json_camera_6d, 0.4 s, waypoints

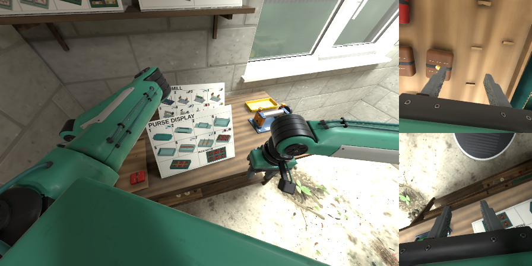R 201 141 450, 0 66 75, -100 2 -1, 52. L -489 128 678, -1 65 76, -25 -73 63, 68. Base. Head 17 49. Camera 1535, 0 -66 -75
{"right": {"position": [0.201, 0.141, 0.450], "rotation": [0.023, 0.753, -0.657, -1.000, 0.020, -0.013], "gripper": 0.052}, "left": {"position": [-0.489, 0.128, 0.678], "rotation": [-0.968, 0.188, -0.169, -0.253, -0.733, 0.631], "gripper": 0.068}, "base": [0.000, 0.000, 0.000], "head": [0.299, 0.848]}

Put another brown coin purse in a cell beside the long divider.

{"right": {"position": [0.201, 0.141, 0.450], "rotation": [0.023, 0.754, -0.657, -1.000, 0.019, -0.014], "gripper": 0.052}, "left": {"position": [-0.461, 0.173, 0.654], "rotation": [-0.971, 0.178, -0.162, -0.241, -0.731, 0.638], "gripper": 0.068}, "base": [0.000, 0.000, 0.000], "head": [0.301, 0.848]}
